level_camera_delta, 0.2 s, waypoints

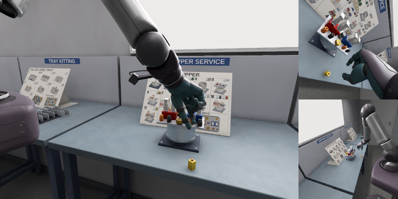R 123 169 435, 31 93 -20, 55 0 83, 14, tips 15 26 125, 16 67 126, 7 43 74, -10 40 66, -22 39 59. Base. Camera 311, 0 23 97, 100 -1 0

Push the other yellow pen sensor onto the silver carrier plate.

R504548484494533494500t500500500i500500500r500500500l500500500 B500500500
